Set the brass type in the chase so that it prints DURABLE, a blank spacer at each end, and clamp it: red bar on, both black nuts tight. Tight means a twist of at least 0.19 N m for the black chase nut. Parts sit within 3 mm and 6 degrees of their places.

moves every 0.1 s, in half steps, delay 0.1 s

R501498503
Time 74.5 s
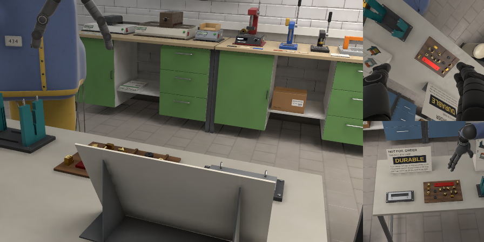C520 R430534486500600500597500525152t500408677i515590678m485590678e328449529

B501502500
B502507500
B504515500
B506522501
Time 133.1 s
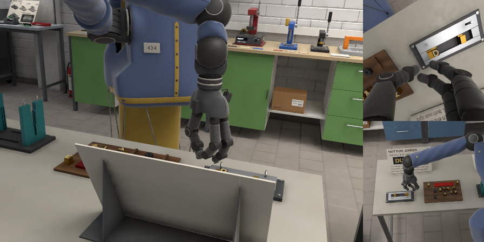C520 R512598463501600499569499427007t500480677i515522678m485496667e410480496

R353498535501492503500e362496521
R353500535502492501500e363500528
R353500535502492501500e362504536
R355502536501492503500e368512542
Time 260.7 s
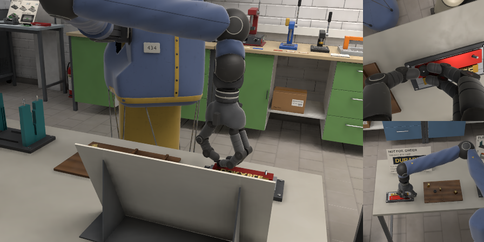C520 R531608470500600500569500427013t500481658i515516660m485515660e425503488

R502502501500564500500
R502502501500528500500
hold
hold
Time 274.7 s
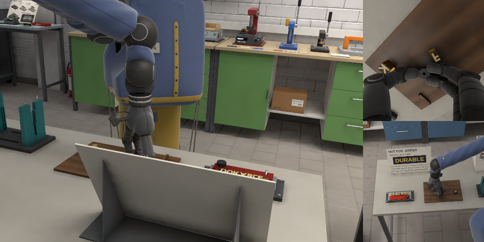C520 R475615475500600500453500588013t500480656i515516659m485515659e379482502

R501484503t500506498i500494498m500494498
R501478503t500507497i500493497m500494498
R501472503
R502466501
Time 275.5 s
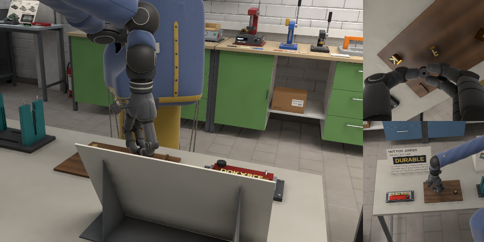C520 R479606474500600500437500577012t500480658i515515660m485515660e385475503

R603488486500412500500e601480485
R614488485500412500500e613482489
R620490483498412499500e622486493
R628492481498412499500e626488498
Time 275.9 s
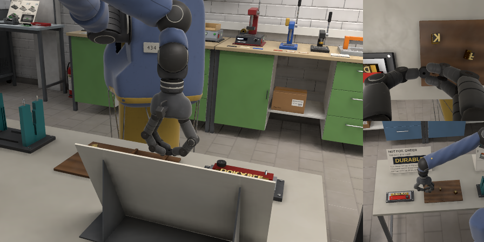C520 R502604471499600501402499522012t500480658i515515660m485515660e411470501

R630492480498412499500e632490503
R632496481498412499500e634494508
R627498482499412497500e629498515
R618500482499412497500
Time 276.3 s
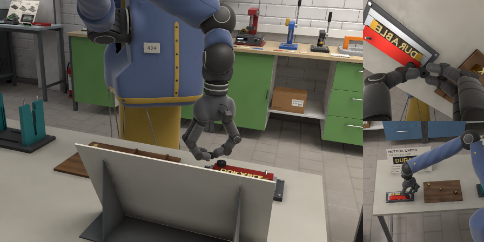C520 R530603466499600501410499457012t500480658i515515660m485514660e441467504

R606500483496412498500
R587500487496414498500
R570500490499418497500
R538500494499450497500
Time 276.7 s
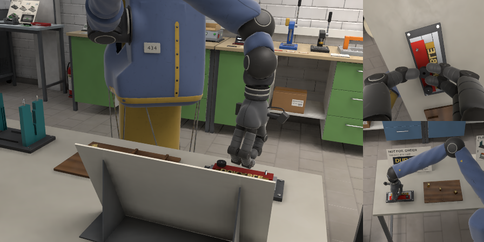C520 R551604463499600500455500411012t500480658i515515660m485514660e463466510

R513500500498482499500
hold
hold
R514500498504502497500
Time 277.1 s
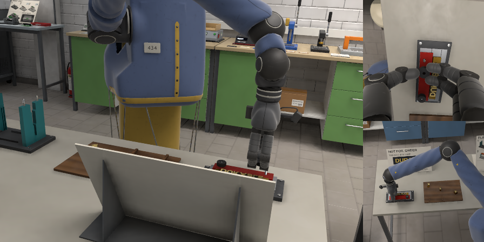C520 R555605462500600500470500405012t500480658i515515660m485514660e465466511

R528502494505500498500
R525504495504500500500
R517502497
R506502501
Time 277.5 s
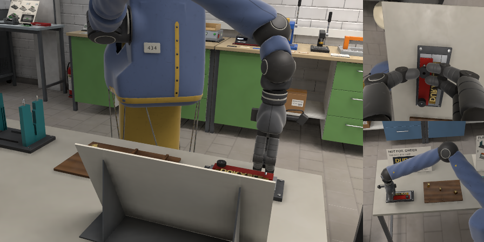C520 R559605461500600503469503405012t500480658i515515660m485514660e469470510

R501502503
R501502503
R501504503
R501506503
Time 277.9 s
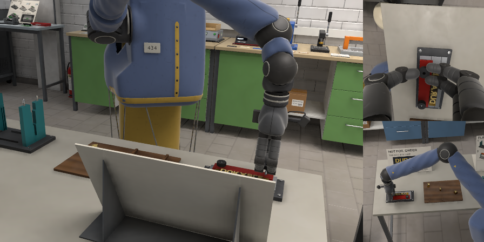C520 R559606461501600503469503405012t500480658i515515660m485514660e469470510

R501504503
hold
R501498503
hold
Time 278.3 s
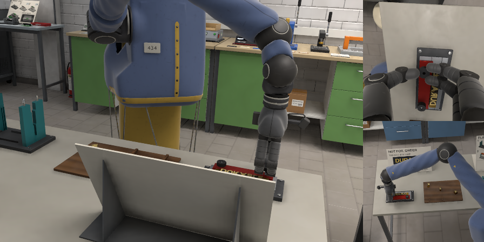C520 R559607461501600503469503405012t500480658i515515660m485514660e469471510

hold
R501500503496500500500
R501504503493502501500
R501506503495516502500
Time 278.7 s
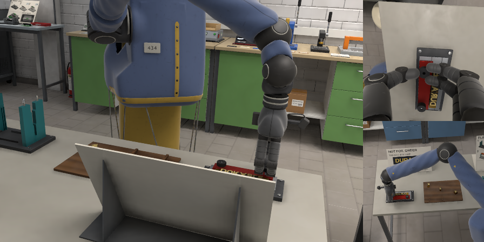C520 R559608461500600501469501405012t500480658i515515660m485514660e469471510

R501506503497534501500
R502504501500566500500
R502498501500594500500
R499498502500608500500
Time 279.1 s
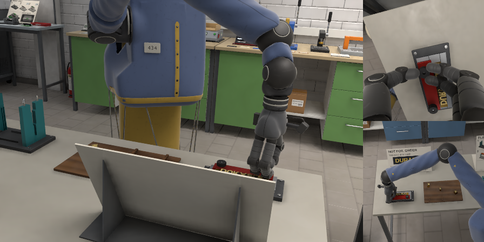C520 R560609461500600500429500430012t500480658i515515660m485514660e466476506

R499498502500610500500
R499498502500610500500
R499498502500606500500
R499496502500604500500e492542480
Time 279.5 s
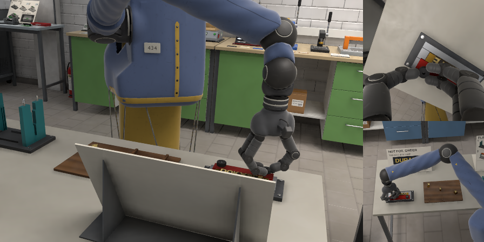C520 R560609460500600500400500503012t500480658i515515660m485514660e462486500

R497496501500606500500
R497496501500606500500
R497496501500604500500
R496496503502602501500
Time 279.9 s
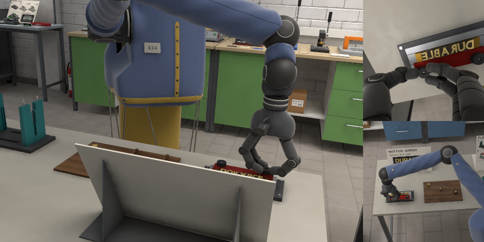C520 R560609460500600500432500573012t500480658i515514660m485514660e459494496

R496496503502602501500e501536489
R496496503500602500500t500507498m500494497
R496496503500600500500
R496496503500598500500
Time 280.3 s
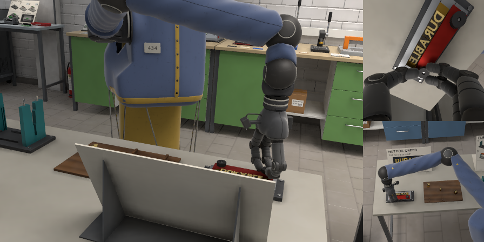C520 R560609460500600500502500600012t500480658i515514660m485514660e457501494

R496496503500596500500
R496496504500598500500e499530493
R496496504500598500500
R496496504500598500500
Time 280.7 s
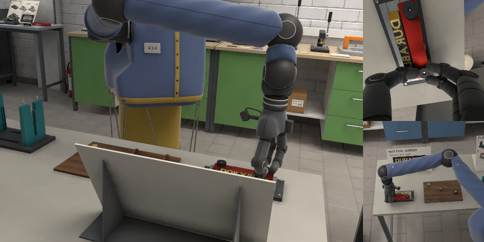C520 R559609460500600500569500572012t500481658i515515661m485515661e456507492

R496496503501596498500e501526494
R498496504501594498500e504514497
R497496505500594500500e503508499
R498496504500594500500t500504498m500492496e504506500
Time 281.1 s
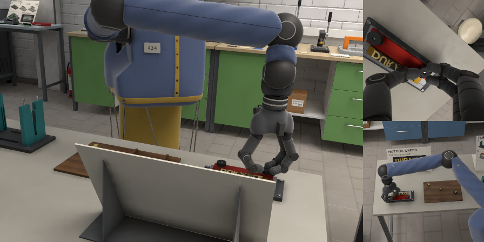C520 R559609460500600500600500509012t500481658i515516661m485516661e456510491

R498498504501592498500m500492495e501508498
R498496504501592498500e498504499
R499496502500592500500e502504501
R499496502500592500500e504506500
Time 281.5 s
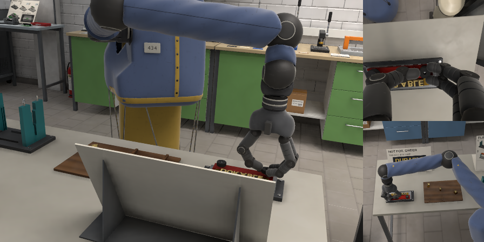C520 R559609461500600501582500443012t500481658i515516661m485515661e456511491

R499496502498594499500e498504499
R499496502498576499500t500505498i500492496
R499496502500540500500e502504501
hold
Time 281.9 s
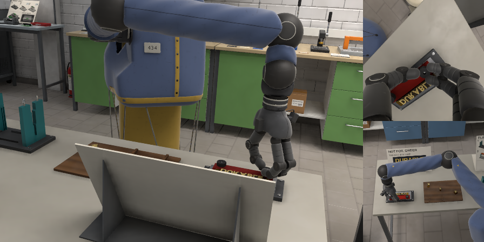C520 R559609461500600500542500409012t500481658i515516661m485515660e456511491

hold
hold
R500494500498498499500t500503499i500496498m500496498e504494502
R500494500498496499500t500501500i500499500m500499500e503486504
R502494501t500499500i500501500m500502500e507490504
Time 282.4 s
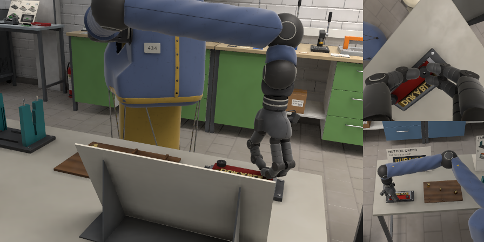C520 R560609461500600500542500409013t500480659i515516661m485515661e456509491

R502494501500490500500t500497500i500503500m500503500
R502496501500456500500t500496499i500504499m500504499
R502496501500420500500t500493500i500508499m500508499
R503496504500404500500e507476508
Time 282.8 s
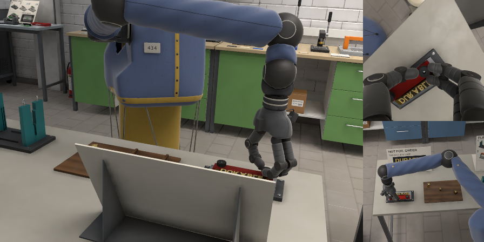C520 R559609460500600500561500421020t500477658i515520661m485519660e457506492

R503496504500400500500t500498500i500504500
R503496504498400499500t500501500e509472509
R503498504500402500500
R501496503500402500500
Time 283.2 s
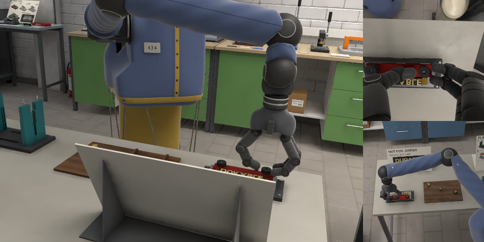C520 R560609461500600500599500484029t500474658i515525660m485525660e458499494

R501498503500400500500e512470512
R501498503500398500500
R503496504500396500500
R503496504500398500500e516468517
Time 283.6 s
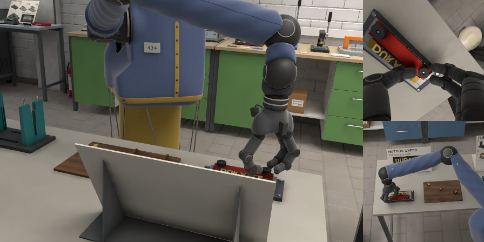C520 R560609461500600501582500557028t500474659i515525660m485525660e460492497

R501496503498398499500
R501496503498396499500
R499498502500396500500e521466521
R501498503500396500500
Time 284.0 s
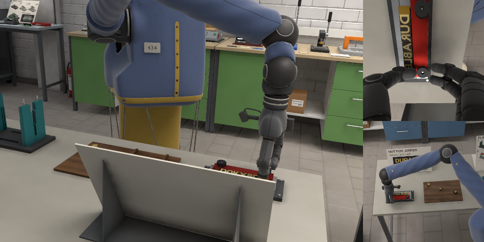C520 R560609461500600500519500598028t500474659i515525660m485525660e463483502

R503496504498392499500
R501496503498392499500e525464526
R499496502500392500500
R501498503500390500500
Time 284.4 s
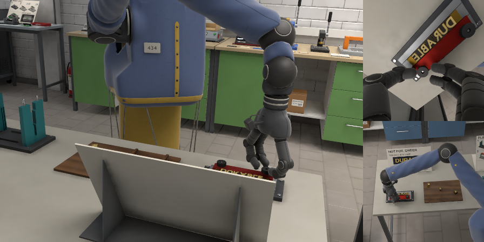C520 R559609461500600500441500581028t500474659i515525660m485525660e468474508

R501498503498388499500e529466532
R501498503498386499500
R501494503498386499500
R503496504498388499500
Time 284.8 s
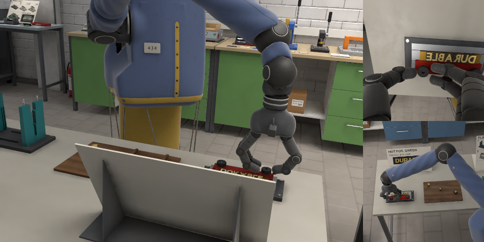C520 R559609461500600500400500510028t500474659i515525660m485525660e474466516

R501498503500390500500
R502498501500398500500e522494515
R502496501500404500500e504504500
R500498500500406500500e501508494
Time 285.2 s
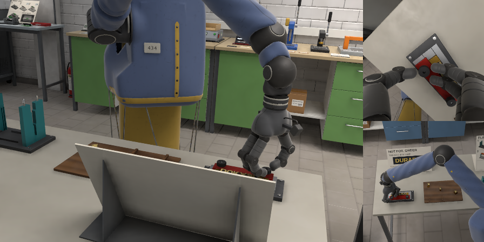C520 R560609461500600500424500435028t500474659i515525660m485525660e478462520

R499498502498406499500e501508494
R501496503498428499500e500508496
R501496503500466500500
hold
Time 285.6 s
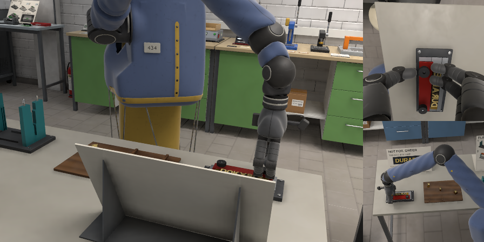C520 R559609461501600500473500404028t500474659i515525660m485525660e478462520

hold
hold
hold
R501498503500502500500t500505500i500495500m500496500e499514488
Rt500507500i500493500m500493500e495516484
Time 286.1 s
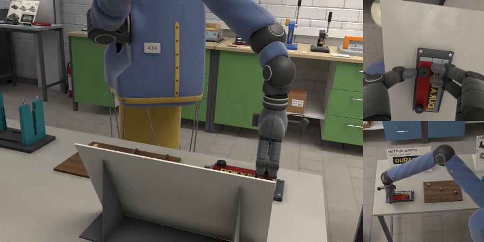C520 R559609460500600500474500403028t500474659i515525660m485525660e477462519

R499498502500504500500t500503499i500497499m500498499
R501498503500512500500t500501500i500497500m500498500e493520483
R502498501500548500500t500497500i500495500m500495500
R500498500500590500500m500496500
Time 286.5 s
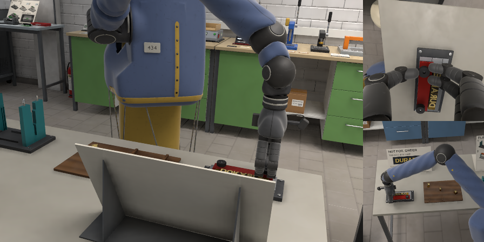C520 R559609461500600500466500406019t500479658i515519660m485520660e474465516

R499498502500610500500i500496500m500495500
R498498504500614500500t500505498i500498498m500498499
R500500504501612503500t500511495i500494496m500495497
R500500504501610503500t500515493i500491494m500492495
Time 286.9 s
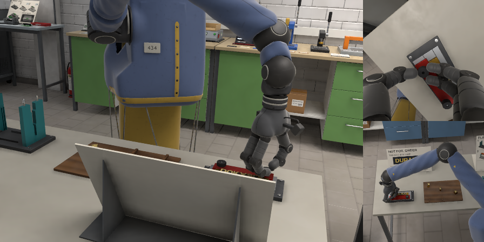C520 R559609460501600500408501461016t500477658i515515660m485516660e467473508

R500498504500606500500t500513494i500490495m500491495
R499498506500606500500t500513494i500489495m500490495
R499500506502608501500
R500500504502608501500i500490495
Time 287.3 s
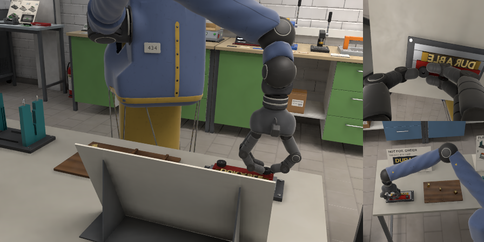C520 R559609460500600500408500540015t500479658i515515660m485516660e462483502

R500500504500598500500t500512494i500491495m500491495e494542481
R500500504500588500500e499528488
R500500504500582500500t500511495i500492496
R500500504500590500500m500492496e499530488
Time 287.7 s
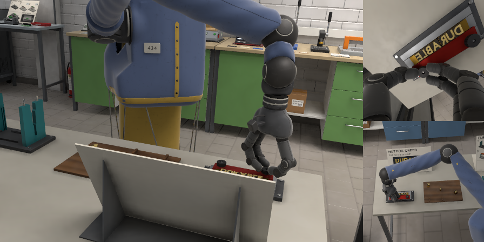C520 R559608460500600500458500591014t500479658i515514660m485516660e460489498

R500500504500598500500i500493496
R500500504500602500500
R500500504502602501500t500510495
R501500503502600501500
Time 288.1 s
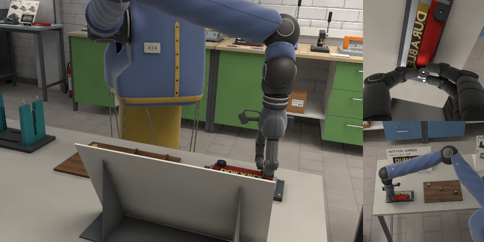C520 R559608460500600500530500595014t500479658i515514660m485517660e458496495

R501502503500598500500i500495497e499540488
R501502503500600500500t500509496m500491495
R501502503500598500500
R502502501500598500500e499532493
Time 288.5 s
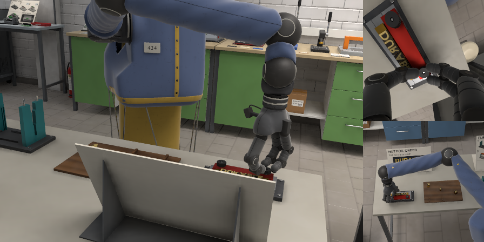C520 R559608461500600501587500549014t500480658i515514660m485518660e456504493

R502502501500598500500t500508496
R502502501500598500500
R500502500500598500500
R500502500500596500500e504518497
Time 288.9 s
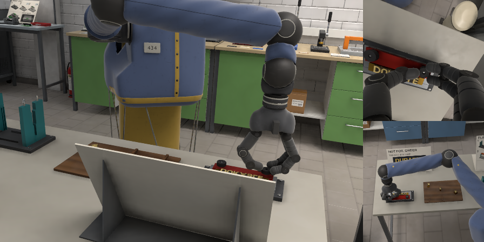C520 R560608461500600500597500478014t500480658i515514660m485518660e456510491

R498502499500594500500e509506500
R498502499500594500500m500489494e504506500
R498500499500592500500e503510499
R496500498500562500500
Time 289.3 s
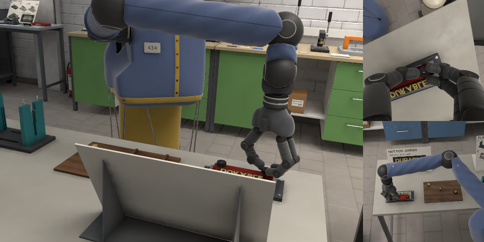C520 R560608461500600500559500419014t500480658i515514659m485518660e456510491

R496500498500524500500
hold
hold
Rt500505498i500497499m500493497e501490503
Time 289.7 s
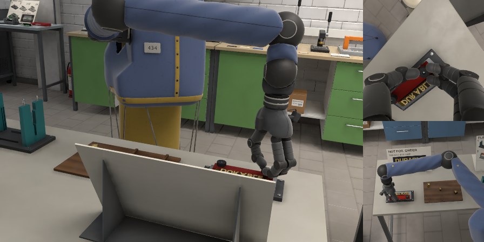C520 R560608461500600500542500409014t500480658i515514659m485518660e456511491

R498500499500498500500t500501500i500499500m500499500
R498500499500496500500t500499500i500501500m500501500e503490504
R497500501500488500500t500497500i500503500m500503500
R497500501500456500500t500496500i500504500m500505500
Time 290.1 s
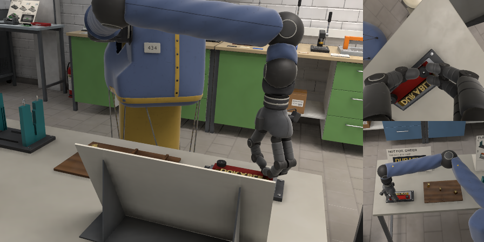C520 R560608461500600501544500410015t500479658i515515660m485518660e456508492

R498500499498420499500t500494500i500509500m500506500
R499498502498402499500t500496500i500510500e505474507
R503496504500402500500t500498500
R504496504499402502500i500502500
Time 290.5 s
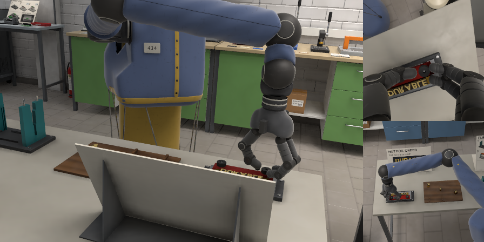C520 R559609460500600500586500449028t500474658i515524659m485524660e457503493

R504498504499402502500e514474512
R503498504500400500500t500501500
R501496503500398500500i500499501e511466514
R501498503500398500500
